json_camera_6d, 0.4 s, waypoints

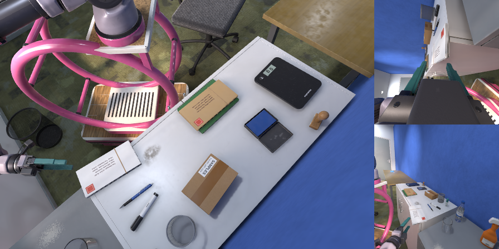R -441 148 753, 99 5 11, -12 46 88, 52. Camera 746, -9 -41 -91
{"arm": {"position": [-0.441, 0.148, 0.753], "rotation": [0.007, 0.885, -0.466, -0.123, 0.463, 0.878], "gripper": 0.052}}

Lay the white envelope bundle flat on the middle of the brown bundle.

{"arm": {"position": [-0.425, 0.157, 0.778], "rotation": [-0.052, 0.908, -0.415, 0.070, 0.418, 0.906], "gripper": 0.050}}
